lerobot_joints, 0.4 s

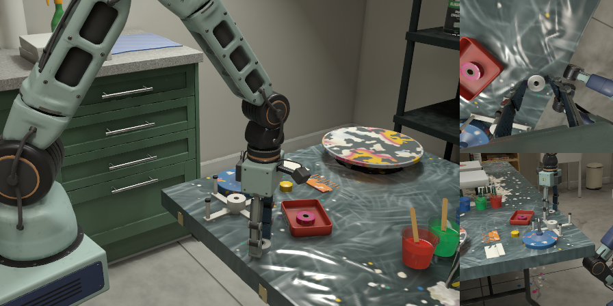R joints 38 26 18 120 -13 36 -128, 413 -158 26, 0 0 -100, -89 -46 0, 60. Torso joints 230. Camera -219 -735 592, 63 67 -40, 73 -68 1
{"j1.pos": 37.6, "j2.pos": 26.2, "j3.pos": 17.7, "j4.pos": 119.5, "j5.pos": -13.1, "j6.pos": 36.0, "j7.pos": -128.2, "grip.pos": 43, "t1.pos": 229.9}

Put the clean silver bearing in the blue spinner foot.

{"j1.pos": 37.6, "j2.pos": 26.3, "j3.pos": 17.7, "j4.pos": 119.7, "j5.pos": -13.2, "j6.pos": 35.7, "j7.pos": -128.2, "grip.pos": 14, "t1.pos": 229.9}
